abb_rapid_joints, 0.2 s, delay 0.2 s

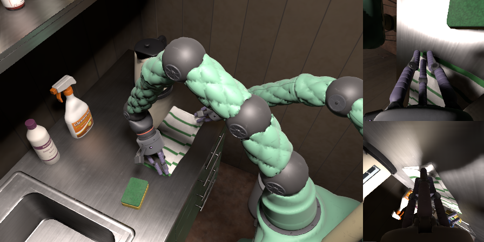R joints -60 70 19 63 47 11 18, 316 525 938, 4 66 -75, -4 -75 -66, 19. L joints 83 21 9 103 -13 60 -36, 37 541 936, -22 -50 -84, -63 73 -27, 18. Torso joints 290. Camera -424 252 1857, 58 28 -77, 44 -90 0
T_ROB_R: MoveAbsJ [-60.3,69.5,19.5,63.5,47.1,11.4,18.1], vmax, fine, tool0;
T_ROB_R: g_MoveTo 18.7;
T_ROB_L: MoveAbsJ [82.9,20.9,9.3,102.8,-12.8,59.8,-36.3], vmax, fine, tool0;
T_ROB_L: g_MoveTo 18.1;
Set_torso [290.5];

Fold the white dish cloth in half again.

T_ROB_R: MoveAbsJ [-60.4,67.9,19.6,64.9,47.0,11.4,18.3], vmax, fine, tool0;
T_ROB_L: MoveAbsJ [82.8,20.2,8.8,102.9,-12.7,61.0,-36.5], vmax, fine, tool0;
